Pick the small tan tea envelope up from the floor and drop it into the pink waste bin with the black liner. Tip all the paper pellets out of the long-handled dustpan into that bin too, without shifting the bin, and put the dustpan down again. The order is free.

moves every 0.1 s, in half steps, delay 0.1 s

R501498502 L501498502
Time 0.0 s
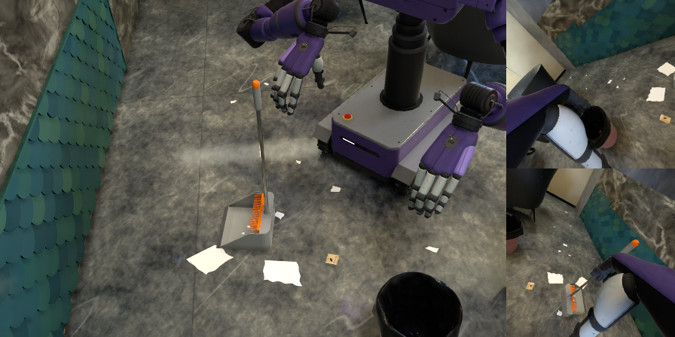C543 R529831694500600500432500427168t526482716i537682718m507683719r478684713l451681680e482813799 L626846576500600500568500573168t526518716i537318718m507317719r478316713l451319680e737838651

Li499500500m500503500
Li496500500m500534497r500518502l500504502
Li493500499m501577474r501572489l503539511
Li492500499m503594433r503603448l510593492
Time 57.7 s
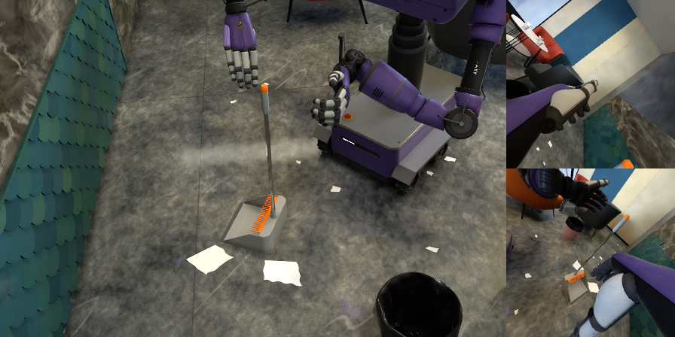C543 R474840761500600500512500401168t526481716i537682718m507683719r478684713l451681680e470759915 L524797647409496459459504591000t613332640i541360683m509353694r477363685l445380659e672842656

hold
hold
hold
hold
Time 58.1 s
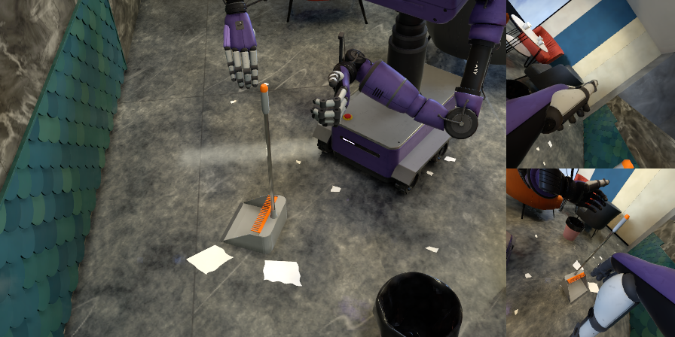C543 R474840761500600500512500401168t526481716i537682718m507683719r478684713l451681680e470759915 L524797647409496459459504591000t613332640i541360683m509353694r477363685l445380659e672842656

done
